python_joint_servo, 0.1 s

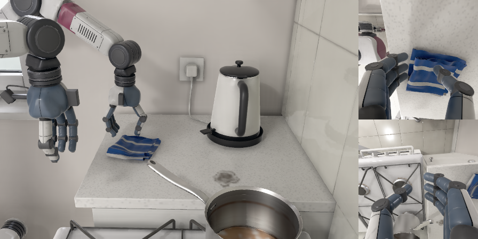R joints 155 33 56 95 127 84 138, 575 -189 1063, 1 0 -100, 0 100 0, 22, tips 0 -21 145, 23 19 146, 0 19 146, -23 19 147. L joints 151 -1 19 75 -13 -65 -163, 654 129 954, -7 0 -100, 100 -6 -7, 49, tips 0 40 146, 23 -28 147, 0 -27 147, -23 -28 147. Torso joints 120. Camera 843 -807 1416, -2 91 -41, 100 2 0
right.servo_j([2.703, 0.584, 0.984, 1.663, 2.221, 1.473, 2.412])
right.gripper.move(0.022)
right.move_thumb(0.000, -0.021, 0.145)
right.move_index(0.023, 0.019, 0.146)
right.move_middle(0.000, 0.019, 0.146)
right.move_ring(-0.023, 0.019, 0.147)
left.servo_j([2.640, -0.011, 0.331, 1.306, -0.236, -1.135, -2.841])
left.gripper.move(0.049)
left.move_thumb(0.000, 0.040, 0.146)
left.move_index(0.023, -0.028, 0.147)
left.move_middle(0.000, -0.027, 0.147)
left.move_ring(-0.023, -0.028, 0.147)
torso.move(0.120)

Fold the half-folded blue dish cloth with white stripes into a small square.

right.servo_j([2.703, 0.583, 0.984, 1.661, 2.221, 1.473, 2.411])
right.move_thumb(0.000, -0.022, 0.146)
right.move_middle(0.000, 0.018, 0.146)
right.move_ring(-0.023, 0.020, 0.147)
left.servo_j([2.622, 0.007, 0.357, 1.308, -0.273, -1.128, -2.818])
left.gripper.move(0.029)
left.move_thumb(0.000, 0.027, 0.145)
left.move_index(0.023, -0.019, 0.147)
left.move_middle(0.000, -0.019, 0.147)
left.move_ring(-0.023, -0.019, 0.147)
